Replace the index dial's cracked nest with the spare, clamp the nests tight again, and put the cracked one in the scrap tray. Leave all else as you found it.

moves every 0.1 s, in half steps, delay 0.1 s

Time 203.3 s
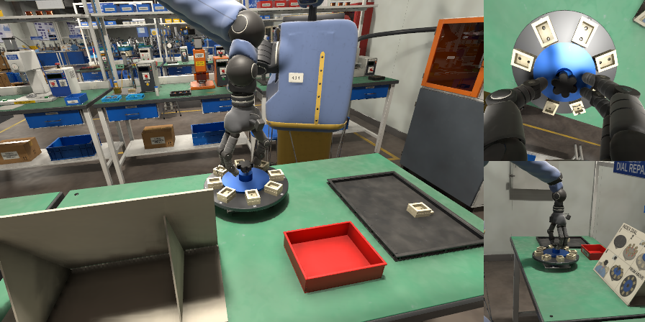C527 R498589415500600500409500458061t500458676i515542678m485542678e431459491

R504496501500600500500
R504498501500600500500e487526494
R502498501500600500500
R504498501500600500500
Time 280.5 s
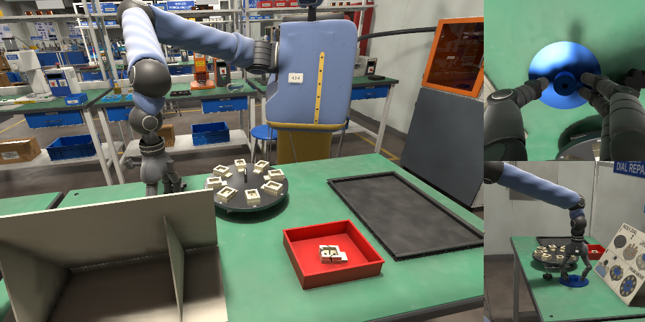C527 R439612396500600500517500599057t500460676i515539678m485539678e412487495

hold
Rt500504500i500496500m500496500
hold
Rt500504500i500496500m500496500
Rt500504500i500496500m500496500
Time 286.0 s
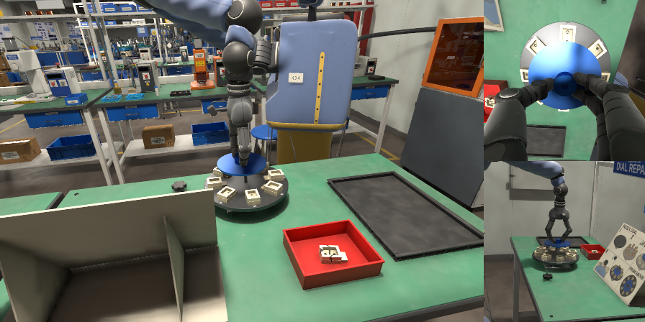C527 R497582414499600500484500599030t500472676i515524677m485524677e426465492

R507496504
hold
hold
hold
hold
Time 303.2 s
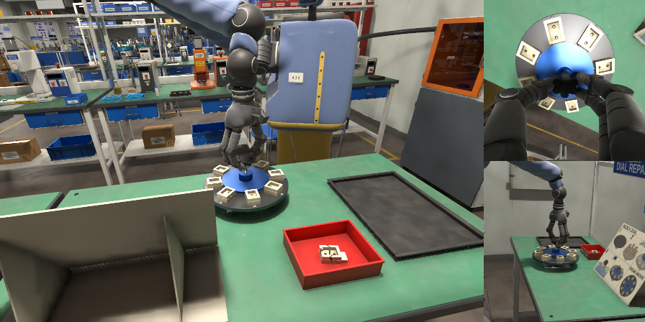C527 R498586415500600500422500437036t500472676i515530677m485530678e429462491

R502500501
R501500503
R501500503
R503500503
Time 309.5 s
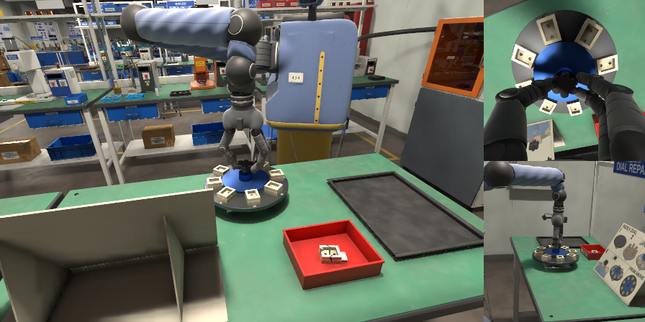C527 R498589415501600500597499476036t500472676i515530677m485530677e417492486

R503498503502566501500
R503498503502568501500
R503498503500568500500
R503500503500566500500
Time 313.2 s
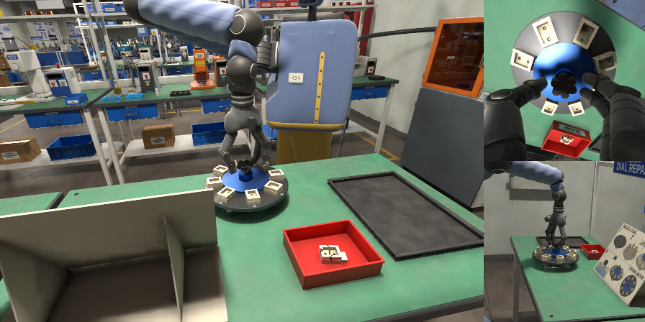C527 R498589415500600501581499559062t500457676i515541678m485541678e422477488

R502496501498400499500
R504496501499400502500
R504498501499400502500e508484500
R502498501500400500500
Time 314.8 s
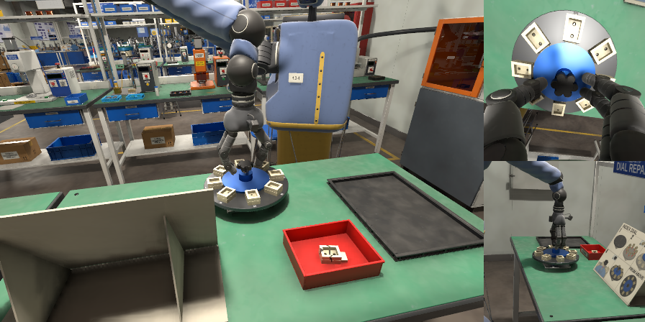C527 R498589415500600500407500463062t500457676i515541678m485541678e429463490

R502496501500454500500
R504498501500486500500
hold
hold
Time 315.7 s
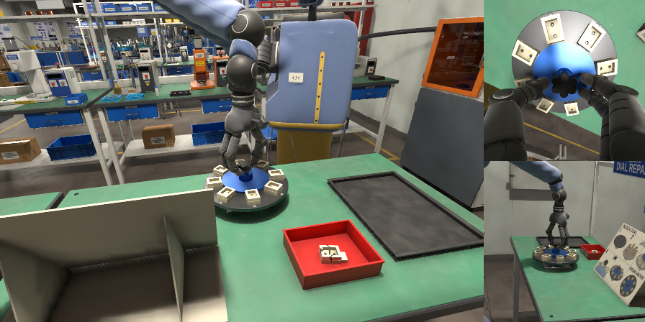C527 R498589415500600500422500437053t500462677i515537678m485537678e431460491

Rt500505500i500496500m500495500
Rt500505500i500496500m500495500
Rt500505500i500496500m500495500
Rt500501500i500496500m500495500
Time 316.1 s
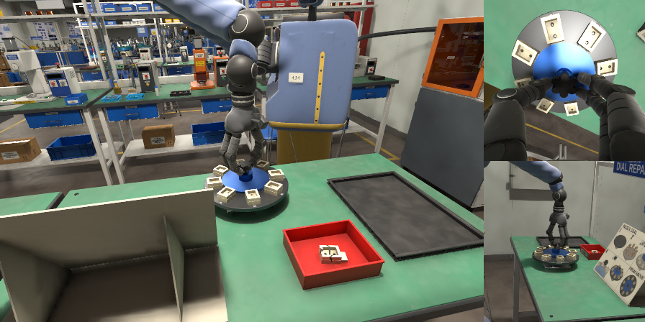C527 R498589415500600500422500437042t500467677i515533678m485532678e431460491

Rt500499500i500496500m500501500
Rt500506498i500497499m500496499
Rt500517495i500490497m500489497
Rt500522493i500487496m500485496
Rt500520494m500485496
R502498501500504500500i500486497
R502500501500526500500t500520493i500485496m500484495
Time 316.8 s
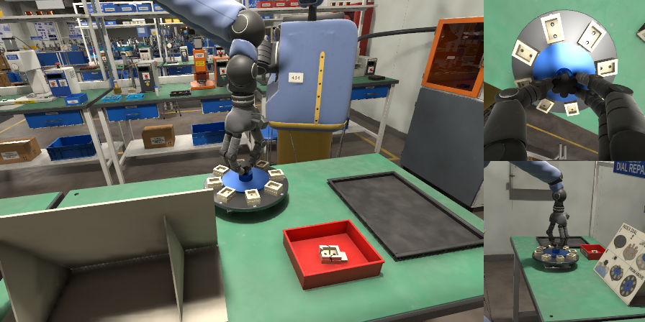C527 R498589415500600500422500437037t500470676i515529677m485529678e431461491

R502500501500552500500t500523492i500483495m500482495
R502500501500566500500t500526490i500480494m500479493
R502500501500568500500t500527490
R502500501500568500500
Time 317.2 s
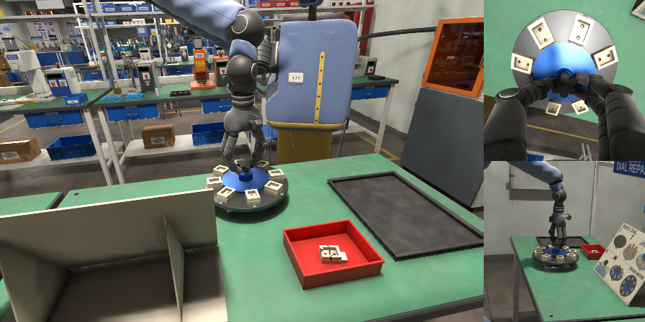C527 R498589415500600500407500463036t500471676i515529678m485529678e429463490

R502500501500568500500
R502500501500568500500
R502500501500568500500
R502500501500568500500
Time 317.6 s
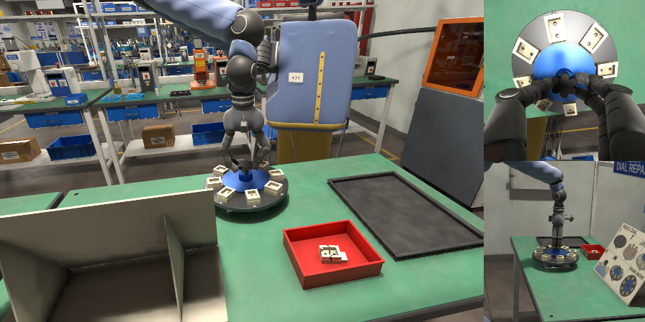C527 R498589415500600500401500511036t500471676i515529678m485529678e427467490

R502500501500568500500
R502498501500568500500
R502500501500568500500
R501500503500566500500
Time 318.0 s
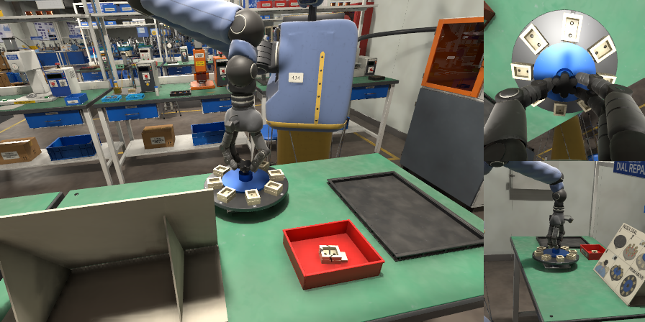C527 R498589415500600500418500557036t500471676i515529678m485529678e425471489

R501500503500568500500
R502500501499568502500
R502498501499568502500
R502500501500568500500
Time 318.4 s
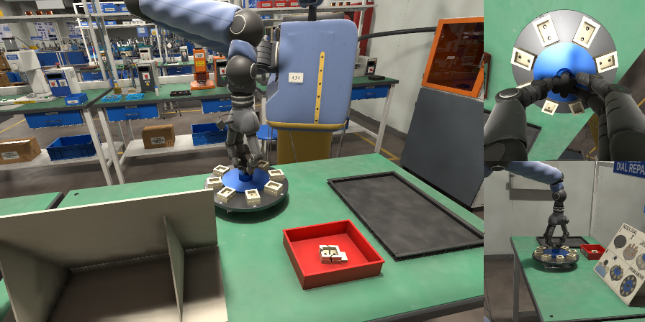C527 R498589415500600500454500589036t500471676i515529678m485529678e423475488

R501500503500568500500
R501500503500566500500
R501500503500566500500
R501500503500566500500
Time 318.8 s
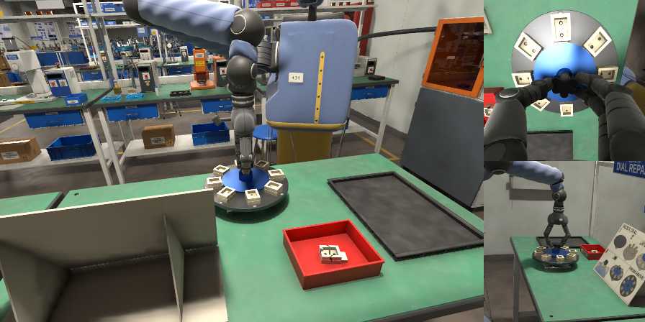C527 R498589415500600500501500600036t500471676i515529678m485529678e422478488

R501498503500568500500
R501500503500568500500
R501500503500568500500
R501500503500566500500
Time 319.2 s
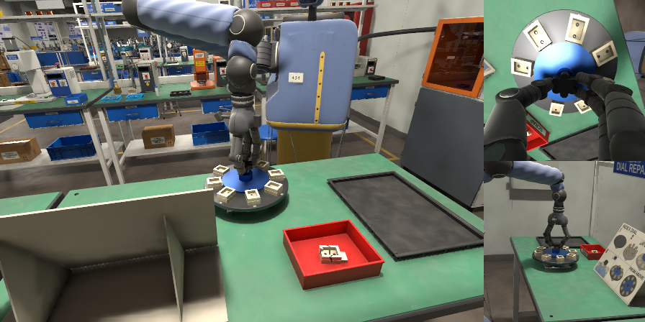C527 R498589415500600500548500588036t500471676i515529678m485529678e420482487

R501500503500566500500
R503498503500566500500
R503500503500566500500
R503500503502566501500
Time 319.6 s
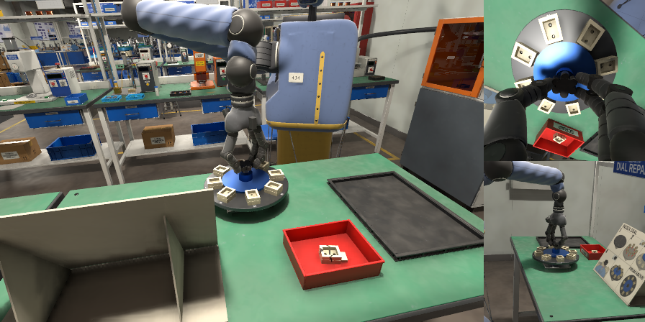C527 R498589415501600500583500555036t500471676i515529678m485529678e419485487

R503500503502566501500
R503500503500566500500
R503498503500566500500
R503498503500568500500
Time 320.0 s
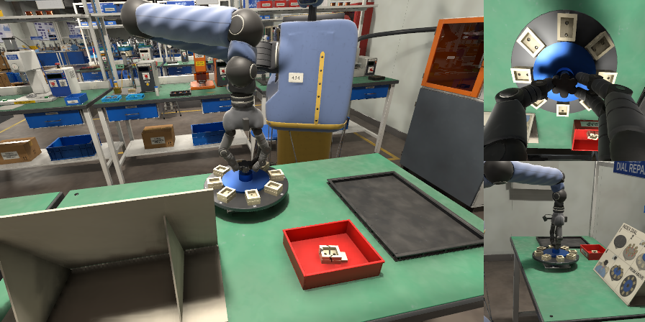C527 R498589415501600500600499510036t500471676i515529678m485529678e418488486

R504500501500566500500
R503500503500566500500
R503500503500566500500
R504498501500568500500
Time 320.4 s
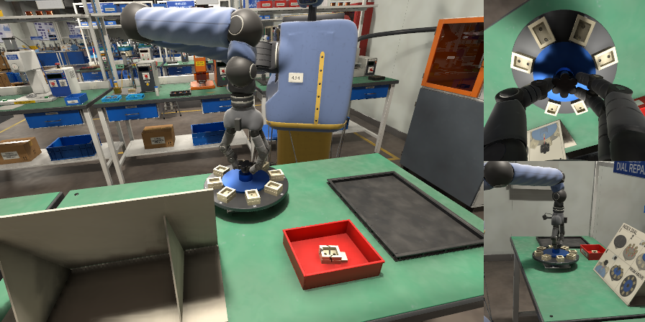C527 R498589415501600500593499462036t500471676i515529678m485529678e418491486

R504500501500566500500
R504500501500566500500
R504498501500566500500
R504498501500568500500
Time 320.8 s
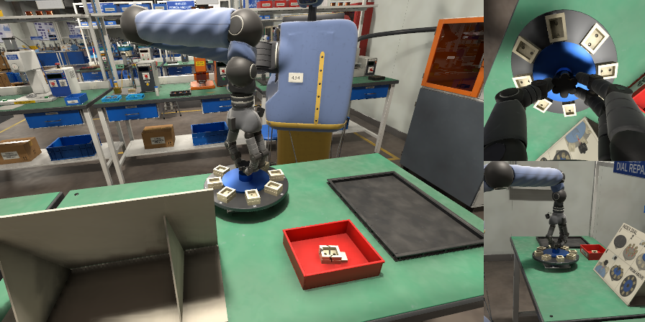C527 R498589415500600500564499423036t500471676i515529678m485529678e417493485

R504498501500568500500
R504500501500560500500
R504500501500536500500
hold
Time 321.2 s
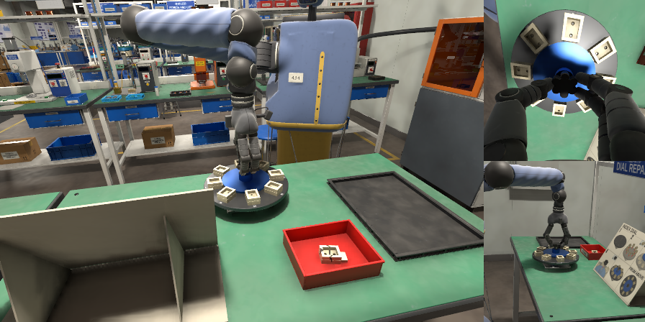C527 R498589415500600500521500402036t500471676i515529678m485529678e417493485

hold
R502498501500500500500
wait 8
Rt500517494i500486496m500486496
Rt500504499i500497499m500497499
Rt500499500i500501500m500501500
Rt500498500i500502500m500502500
R501498503t500497500i500503500m500503500
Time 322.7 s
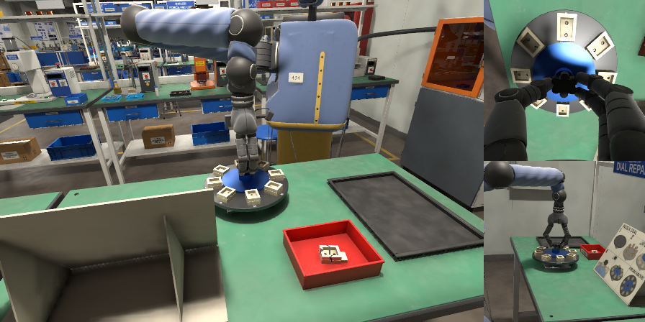C527 R498589415500600500516500401038t500469676i515530678m485530678e417493485

Rt500495500i500505500m500505500
Rt500488500i500512500m500511500
Rt500491500i500509500m500509500
hold
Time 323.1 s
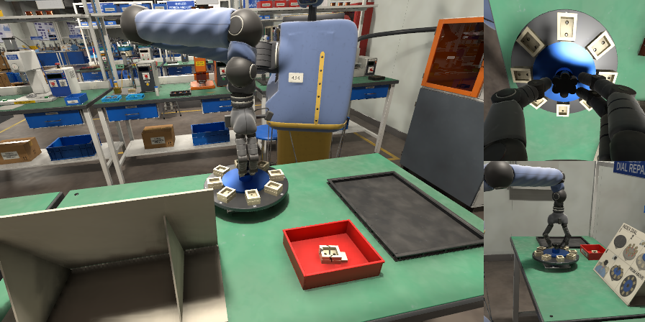C527 R497589415500600500516500401050t500463677i515536678m485536678e417493486

hold
hold
hold
R504498501500490500500e502492501
R504498501500456500500e510456507
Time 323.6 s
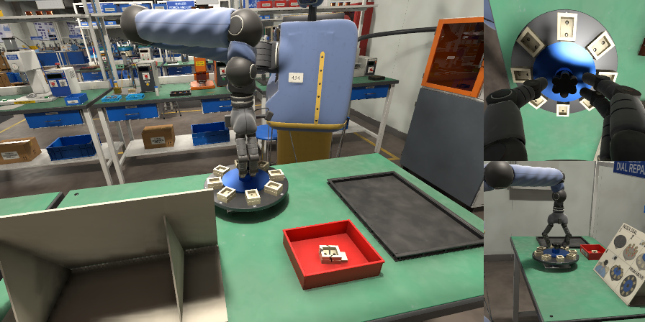C527 R497589415500600500516500401061t500458676i515541678m485541678e417493486

R504498501500426500500e514448509
R504496501500410500500
R502498501500404500500e503488503
R500498500500400500500
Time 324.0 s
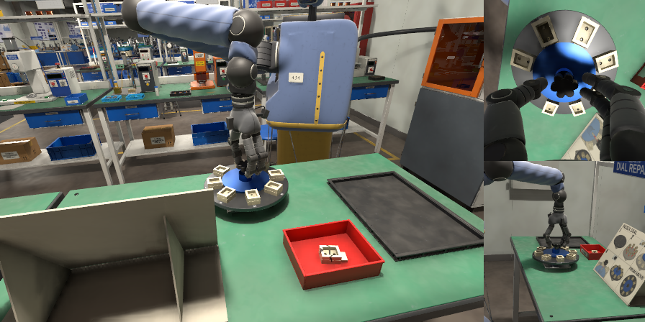C527 R498589415500600500557500418062t500457676i515542678m485541678e420484487

R501498503500400500500e503488503
R503496503500400500500
R504494501498400499500e503486505
R503496503498400499500
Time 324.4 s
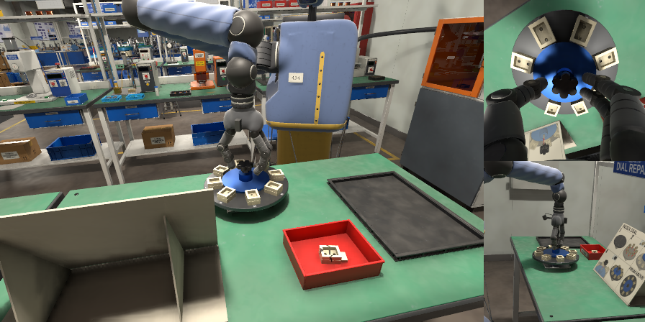C527 R498589415500600500597500477062t500457676i515542678m485541678e421481487

R503498503500400500500
R502498501499400502500e506486500
R503496499500400500500
R502496501500400500500e507482504
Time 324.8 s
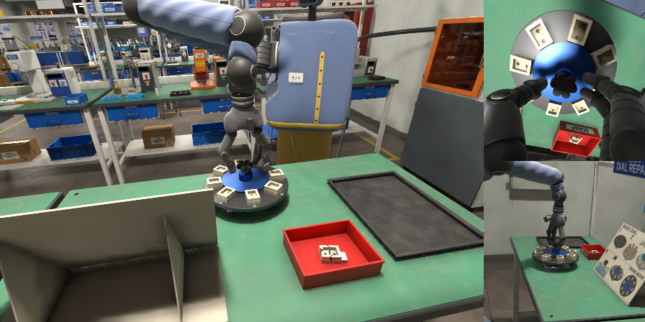C527 R498589415500600500588500548062t500457676i515542678m485541678e422478488

R501498503500400500500
R502496501500400500500
R504496501498400499500e506484502
R504498501498400499500
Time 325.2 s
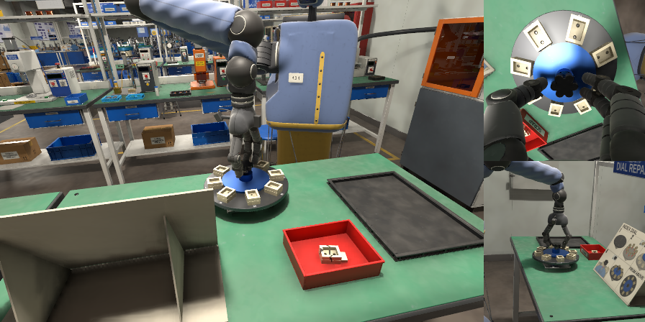C527 R498589415500600501533499594062t500457676i515542678m485541678e423474488

R503496503500400500500
R502496501500400500500e510484503
R502496501500400500500
R501496503498402499500
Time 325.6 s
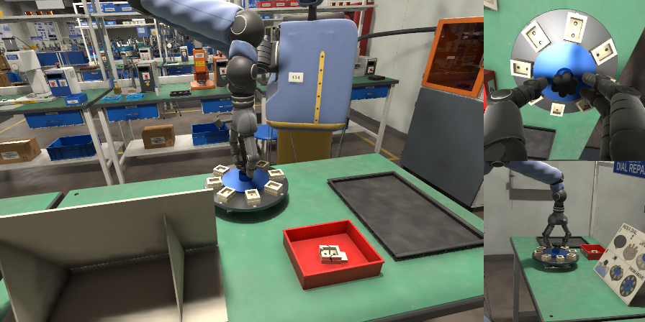C527 R498589415500600501461499592062t500457676i515542678m485541678e425470489

R501496503498402499500
R501496503500404500500
R502498501499406502500
R502498501500406500500
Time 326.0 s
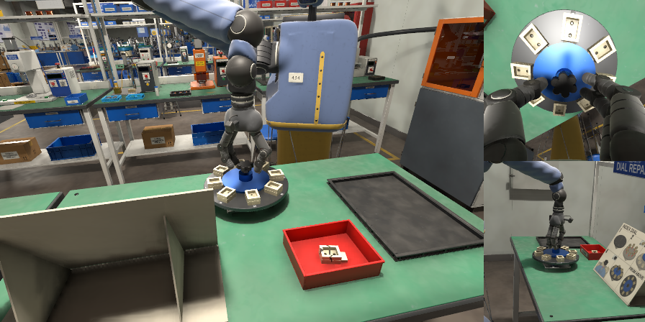C527 R498589415500600500410500543062t500457676i515542678m485541678e427467490

R504496501500404500500
R502494501500402500500
R501496503500400500500e510482503
R501498503500410500500
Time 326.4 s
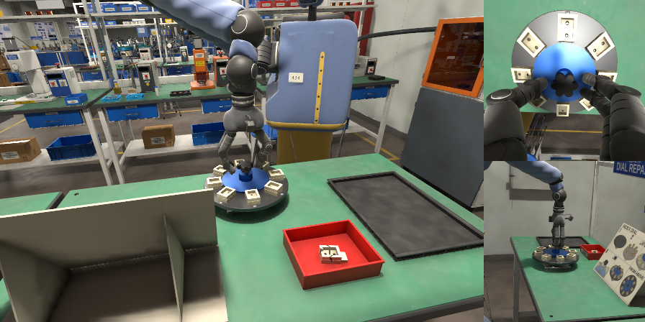C527 R498589415500600500403500475062t500457676i515542678m485541678e429464490

R503496503500444500500
R504498501
hold
R502498501
